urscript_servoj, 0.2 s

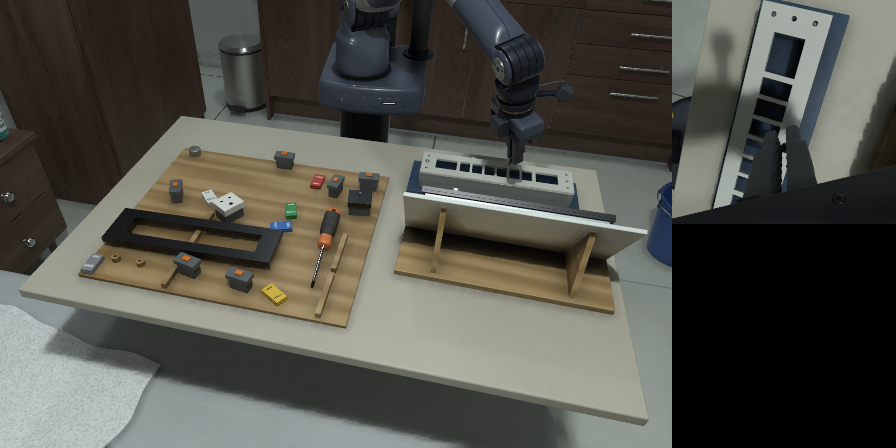R joints -32 56 55 17 74 -89, 517 357 118, -20 21 -96, 90 44 -9, 8. Torso joints 492. Base. Camera 1483 125 715, -76 -10 -64, -14 99 0
servoj([-0.5554, 0.9704, 0.9541, 0.2956, 1.2906, -1.5491])
rq_move(237)
set_torso([0.492])
set_base([0.000, 0.000, 0.0000])

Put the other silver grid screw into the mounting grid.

servoj([-0.6250, 1.0685, 0.7825, 0.3617, 1.3778, -1.6851])
rq_move(254)
